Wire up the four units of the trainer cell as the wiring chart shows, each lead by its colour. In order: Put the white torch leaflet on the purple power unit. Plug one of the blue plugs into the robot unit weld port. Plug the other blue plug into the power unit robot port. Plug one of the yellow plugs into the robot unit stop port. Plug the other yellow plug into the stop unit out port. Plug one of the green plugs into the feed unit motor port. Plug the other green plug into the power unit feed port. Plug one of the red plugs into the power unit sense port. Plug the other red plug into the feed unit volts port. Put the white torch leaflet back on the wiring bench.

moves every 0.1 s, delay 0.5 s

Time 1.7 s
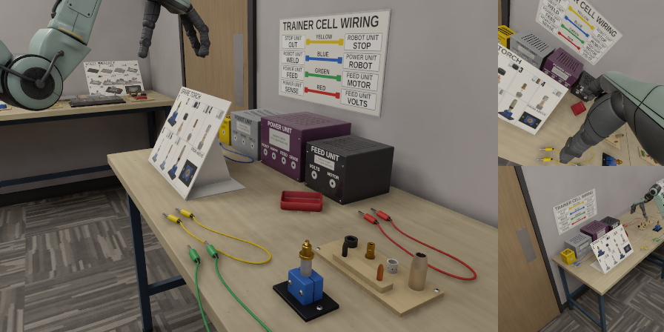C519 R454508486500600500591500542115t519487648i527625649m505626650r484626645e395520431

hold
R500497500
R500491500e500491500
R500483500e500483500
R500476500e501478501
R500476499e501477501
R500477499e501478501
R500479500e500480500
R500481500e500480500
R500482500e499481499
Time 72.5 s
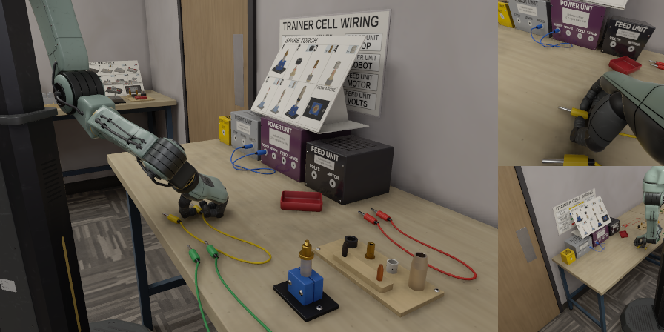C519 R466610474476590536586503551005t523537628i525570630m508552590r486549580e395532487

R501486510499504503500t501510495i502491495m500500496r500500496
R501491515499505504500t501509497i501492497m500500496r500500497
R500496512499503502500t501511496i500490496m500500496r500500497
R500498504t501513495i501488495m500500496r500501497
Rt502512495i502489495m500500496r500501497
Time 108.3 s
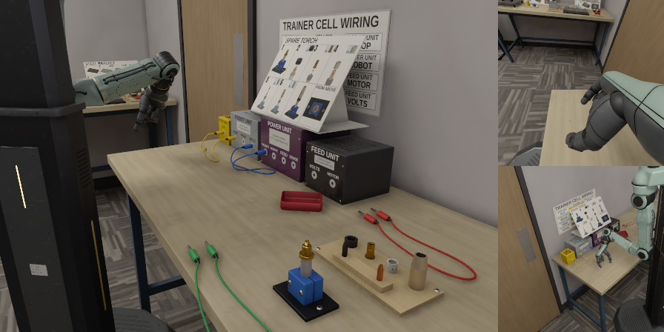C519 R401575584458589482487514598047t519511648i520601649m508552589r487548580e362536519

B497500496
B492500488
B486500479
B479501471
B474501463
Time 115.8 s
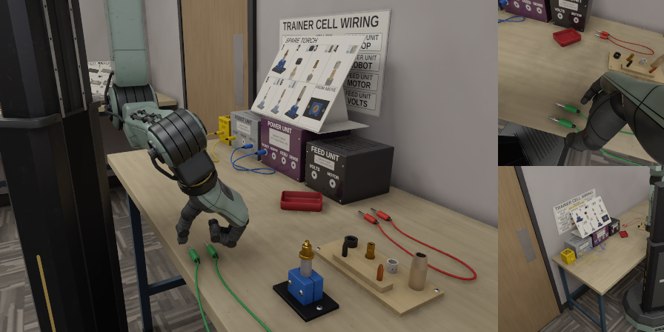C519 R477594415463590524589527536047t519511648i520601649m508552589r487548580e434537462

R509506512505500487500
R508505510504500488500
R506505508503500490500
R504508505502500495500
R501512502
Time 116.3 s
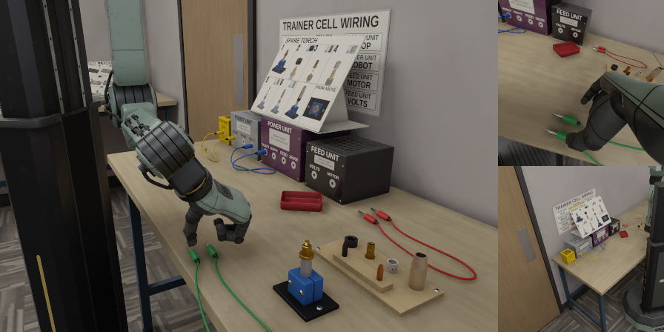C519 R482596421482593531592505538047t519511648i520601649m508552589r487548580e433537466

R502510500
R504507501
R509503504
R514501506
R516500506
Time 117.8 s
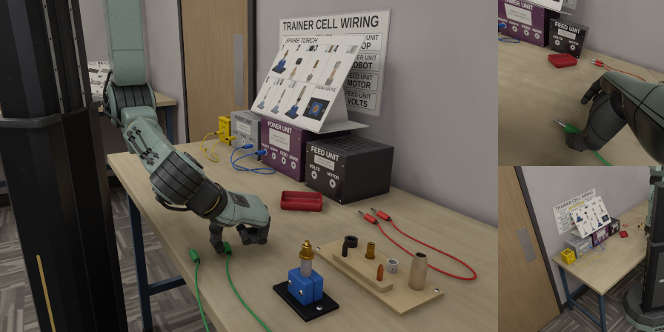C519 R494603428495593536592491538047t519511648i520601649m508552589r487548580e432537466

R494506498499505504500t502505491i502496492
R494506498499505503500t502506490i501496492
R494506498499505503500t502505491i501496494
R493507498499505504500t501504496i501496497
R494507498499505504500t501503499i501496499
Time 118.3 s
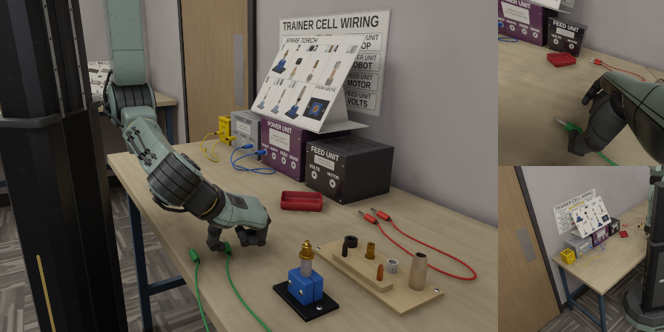C519 R493604428495593536593492535039t519516640i520595641m508552589r487548580e432536466

R495505498499504503500t500503500i500496500
R496504498499503502500i501495500
R497504499499503502500i501495500
R498503500t500504500i500495500
R499501500t500504500i500495500
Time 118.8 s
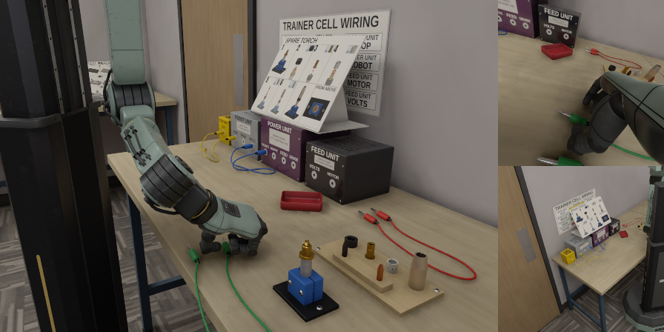C519 R489607426492593535597499526027t522524629i522588631m508552589r487548580e431536469

R499502500t500504499i500495500
Rt500504499i500495500
R500502500t500503500i500495500
Rt500503500i500496500
R500503500t500503500i500496500
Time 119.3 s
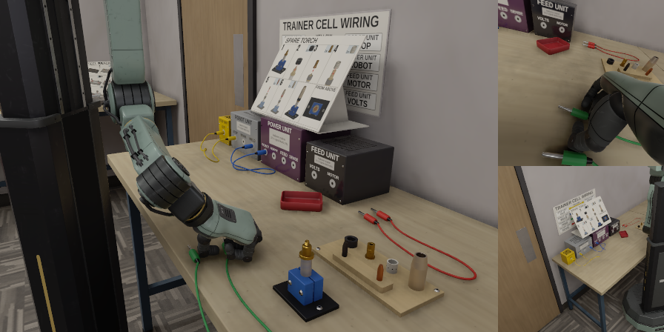C519 R488609425490593535598502521019t522528629i523580630m508552589r487548580e431536471

Rt500504500i501496500
Rt500504501
Rt499504501i500496501
R500502501t499504501i500496501
R500502501t499500500i500499500
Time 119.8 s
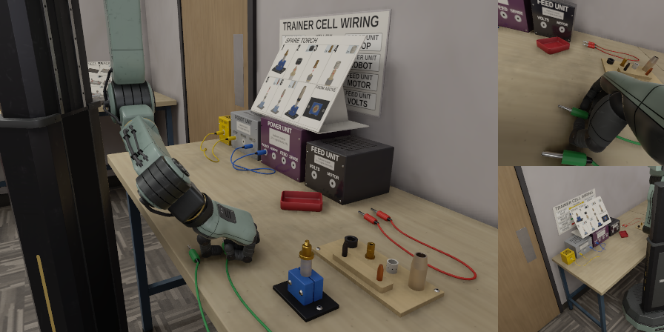C519 R488610425491593534598502521010t522534628i524574630m508552589r487548580e431536471

R500499501500501501500t500507497i501494496m500500498r500500498
R501491502501502501500t501513494i502489493m500500496r500500496
R503487503502504501500t502514493i503488493
R505490504503509503500t502510496i502490496m500500496r500500496
R506494505504511504500t501506498i500494498m500500496r500500497
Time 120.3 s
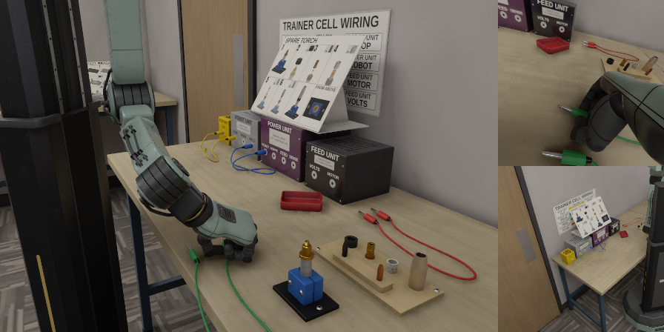C519 R488609425491593534598502521004t523538629i524569631m508552589r487548580e431536471

R506496504504510503500t501507498i499493498m500500496r500500497
R505498503503507502500m500500496r500501497
Ri501494497m500500496r500501497
R501500501500501500500m500500496r500501497
R500500500m500501497r500501497
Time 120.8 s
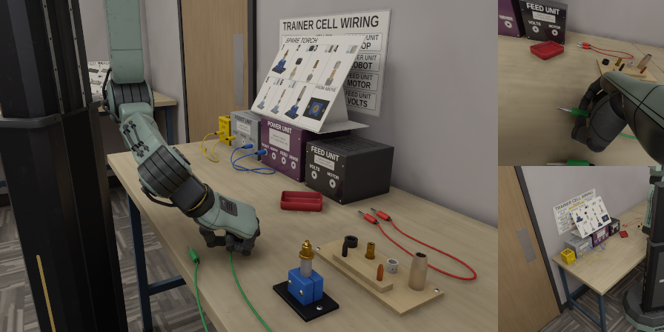C519 R489605427491591539599506509002t522539628i525568630m508552583r487548574e429535473

hold
R501498501501502501500
R504496502503506503500t502507497m500501499r500502499
R507495503505510504500
R511493504506512505500
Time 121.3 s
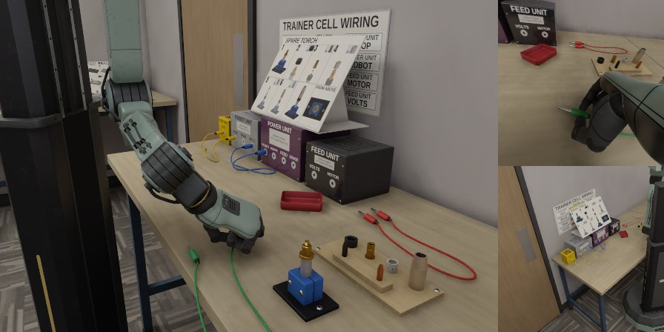C519 R491604428492590542600508502002t522539629i525568630m508553577r486550569e428535474

R514492505506513507500t501508496i501493496
R516492505507514508500t502510495i502492495
R519493506507514508500t502512495i502490495
R523493507507513508500t502513494i502489494
R528494510507513509500t502515493i502488493
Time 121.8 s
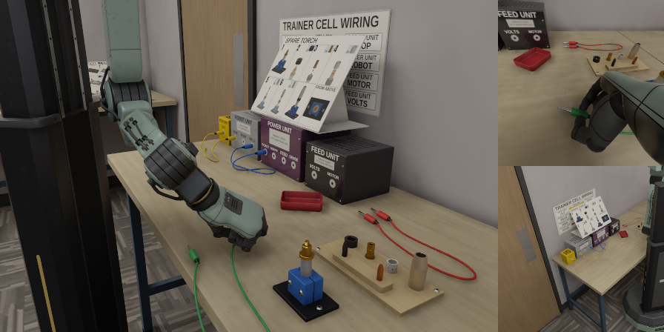C519 R493602430492587548599513492003t522539629i525568630m508554576r486552567e427535475

R532495513506513509500t503516492i503486492
R534496518504513508500
R534498522501514507500
R533499525499514505500
R532499527497513502500
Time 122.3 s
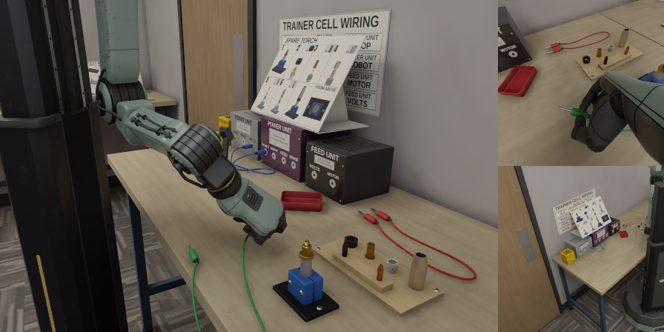C519 R506598435492578562589534469002t522540628i525568630m508554576r486552567e425536470

R530500527496513501500
R526501527495512499500
R523501526495511498500
R520501527494511498500
R516500528494511498500
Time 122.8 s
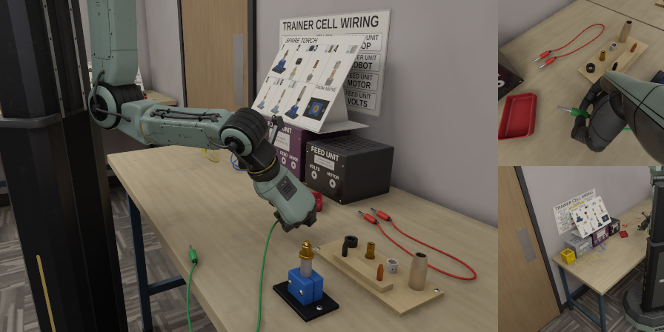C519 R525597447498577564573545449002t522540628i525568630m508554576r486552567e424536463

R511499528494510497500
R509498528493509497500
R508498528493508499500
R506499529493508501500
R505500530493509502500
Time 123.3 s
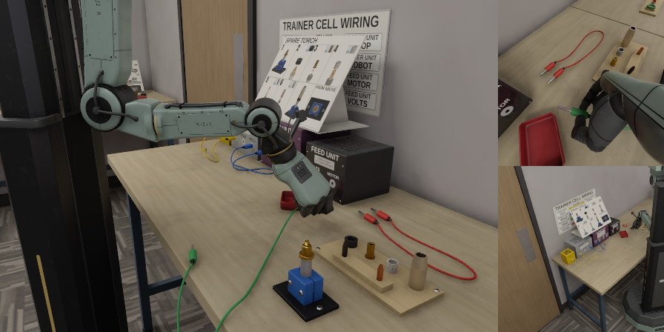C519 R537597462512583554561537430002t522540628i525567630m508554576r486552567e423536458

R505503530493508503500
R503506528493507504500
R501504517496504503500
hold
R500500499501500501500t502514494i502488494
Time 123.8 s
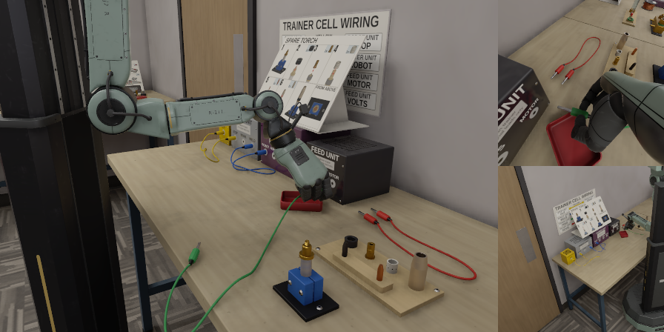C519 R541597476521589540550526417002t522540628i525567630m508554576r486552567e426536454

Rt502510496i501492496m500500499r500500499
Rt502507497i501495498
hold
R501501501500501500500
R502502501501503499500t501507497i501494497m500500501r500500501
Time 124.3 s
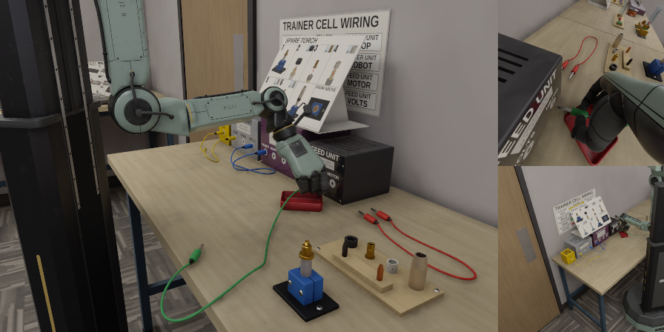C519 R542599485521593531541520411002t522540628i525567630m508554576r486552567e436537456

R504501502501504498500
R505500502
R505500503
R506500503
R505500503
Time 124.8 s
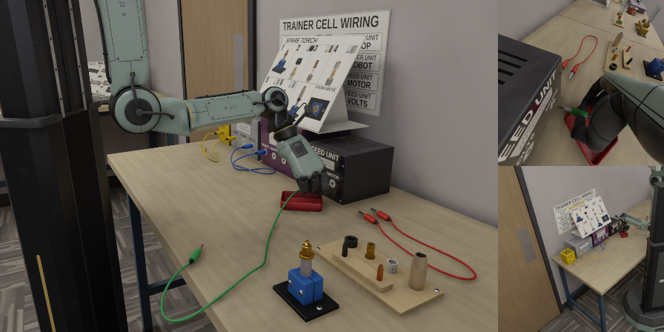C519 R543599485522592531539521410003t523539628i525568630m508554575r486552567e437537457

hold
hold
hold
R502500500
R504499501
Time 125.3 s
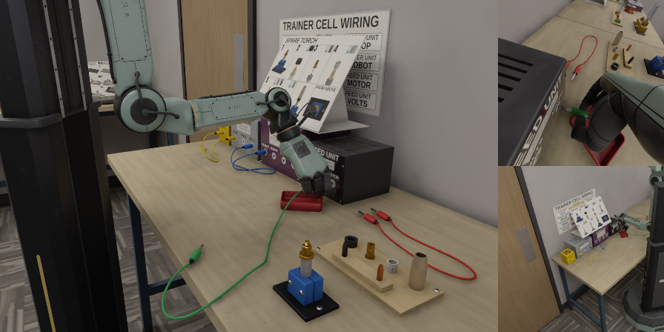C519 R546599487523592531538521410003t523539628i524568630m508554576r486552567e440537458

R506499503
R506500504
R506500504
R507499504t503508496i502492496
R509499505t503510495i502490495
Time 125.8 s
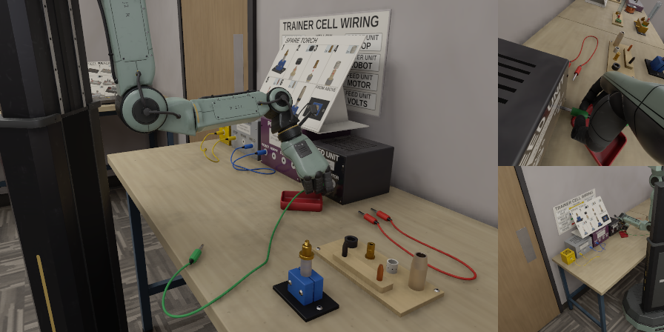C519 R547599487523592531538521410003t522539628i524568630m508554576r486552567e440537458

R509500505t503512494i502489494
R509499505t503513494i502487493
R510499506t504514494i503486493
R512499506t504515493
R513499507i501486492
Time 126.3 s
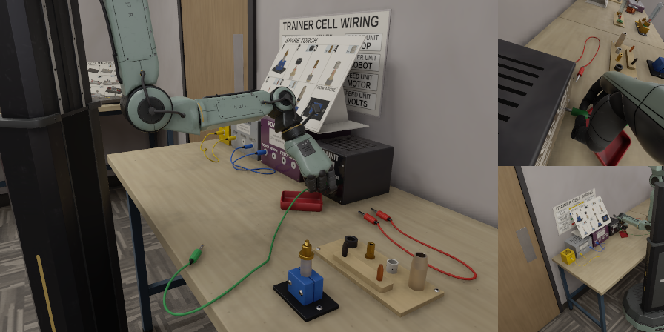C519 R549599489523592531537521410002t522540628i525568630m508554576r486552567e443537460

R512499507t506515494i496485490
R512498507t505514494i494486491
hold
hold
Ri492488492
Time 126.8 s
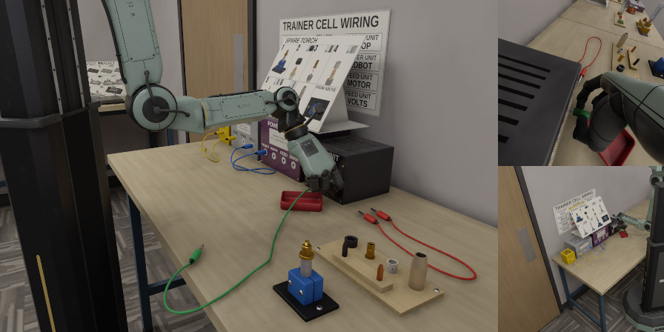C519 R551599490523592531537521409001t519541626i533568631m508554576r486552567e446537461

hold
hold
Rt507514495i501485491
hold
R498501499500500500500
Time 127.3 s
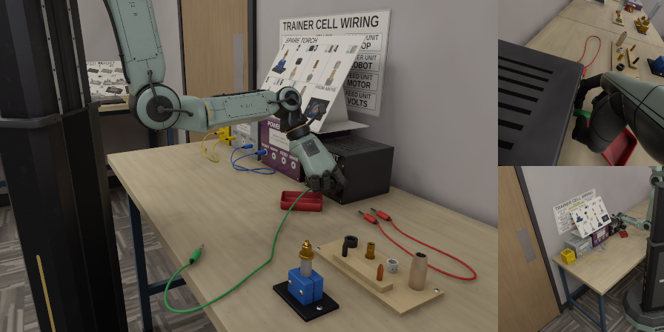C519 R552600490523592531535521409002t521540627i535567631m508554576r486552567e447536462

R492502495500502501500
R491502494t505513495i503487492
R493502495500502501500t503515493i503486491
hold
Rt501516492
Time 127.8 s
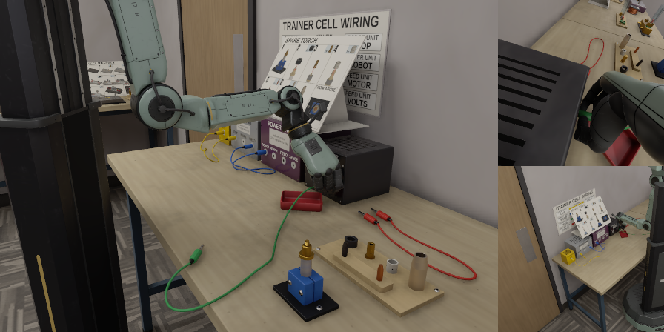C519 R553599491524592531537521410001t518540627i525567630m508554576r486552567e447536462

hold
Rt501514493i501488492
R497501498t501506497i501494497
R499500499t501500500i501500500
Rt501499500
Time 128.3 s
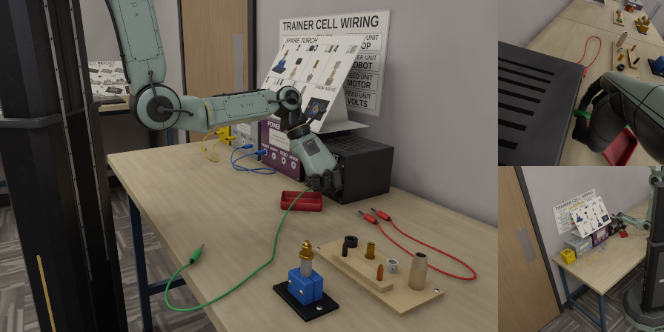C519 R552599490524592531535522409002t521539628i526567630m508554576r486552567e446537461

Ri500501500
Rt500499500
R499500499t500498500i500502500
R494501498t500494501i499507500m500499502r500499502
R488502496t501493501i498510499m500499507r500498506
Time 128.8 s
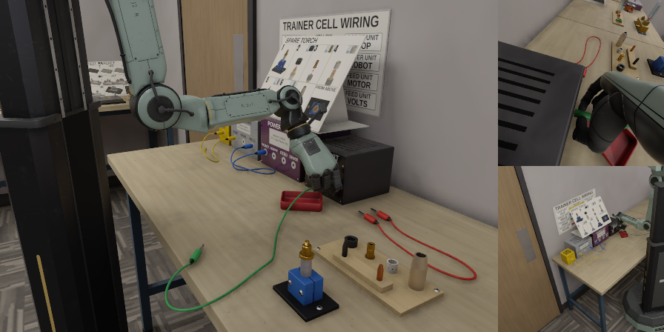C519 R552599490524592531534522409004t520538628i526568631m508554576r486552567e447536461

R487501495t501497500i498507500r500499506
R491500497t501501500m500500507r500499507
R495501499t501504500m500500507r500499506
Rm500499506r500498505
R500500500
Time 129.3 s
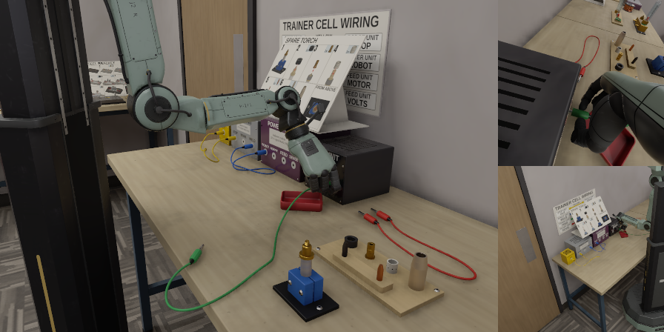C519 R550599489524592531534522409011t520533629i526573631m508554577r487551569e445537461

hold
Rt500499500i499499500m500500501
Rt500503500i500496500
Rt500504500i500495500
Ri500495500
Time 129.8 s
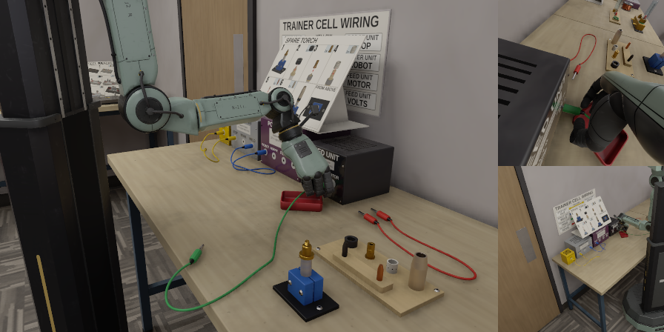C519 R546600488524592531534522409012t522534629i524578631m508552588r487549579e441537459

Rt500503500i500495500
Ri501495500
Rt500502500i501495500
Rt500503500i501495500
Rt500504500i500500499
Rt500505499i500501499
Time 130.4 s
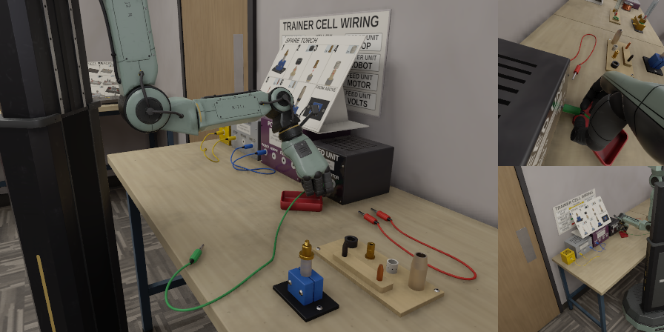C519 R546600488524592531534522409006t522538629i524573631m508552590r487548579e441537459

Rt501504497i501495497m500500499
Rt501508495i502488495m500500496r500500497
Rt502513492i503483491r500500496
Rt502515492i503484491m500500496
Rm500500496r500500497
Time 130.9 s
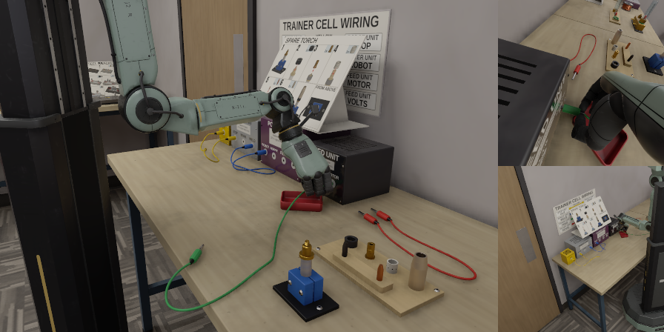C519 R546600488524592531534522409000t522541629i525568631m508552590r487548579e441537459

Ri503486492m500500496r500500497
Rm500500496r500500497
Rm500500496r500501497
R502499502t503515493i503485492m500500496r500501497
R505498504500499499500
